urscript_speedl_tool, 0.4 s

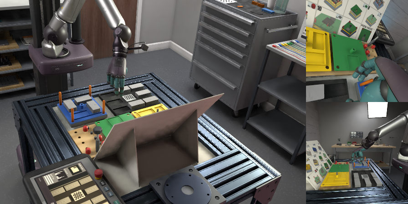R -75 690 1168, 0 100 -1, -5 -1 -100, 44, tips 15 17 124, 23 77 126, 6 77 125, -10 40 66, -21 39 59. Base. Camera 1643, 5 53 84, 100 -9 0

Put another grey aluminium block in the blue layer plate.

speedl(in_tool([0.084, -0.027, 0.001, 0.02, -0.02, -0.69]), a=5)
rq_move(138)
set_thumb([0.000, 0.000, 0.000])
set_index([0.000, 0.000, 0.000])
set_middle([0.000, 0.000, 0.000])
set_ring([0.000, 0.000, 0.000])
set_little([0.000, 0.000, 0.000])
set_base([0.000, 0.000, 0.000])
